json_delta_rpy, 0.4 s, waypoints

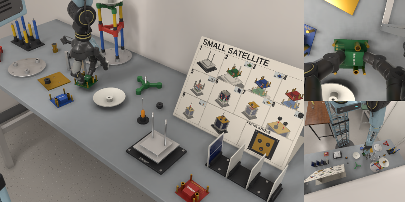R 628 102 50, 4 10 -99, 100 -5 3, 32, tips 0 -29 175, 30 99 175, 0 26 178, -30 99 175. Base. Camera -328 -623 774, 74 33 -59, 41 -91 0

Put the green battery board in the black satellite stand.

{"arm": {"position": {"x": -11.7, "y": -19.8, "z": 41.2}, "rotation": {"roll": 0.0, "pitch": 0.0, "yaw": -0.5}, "grip": 0.11, "thumb": {"thumb_x": 0.0, "thumb_y": 18.5, "thumb_z": -6.2}, "index": {"index_x": 0.0, "index_y": -0.1, "index_z": 0.1}, "middle": {"middle_x": 0.0, "middle_y": -28.5, "middle_z": -11.1}, "ring": {"ring_x": 0.0, "ring_y": -0.1, "ring_z": 0.1}}}
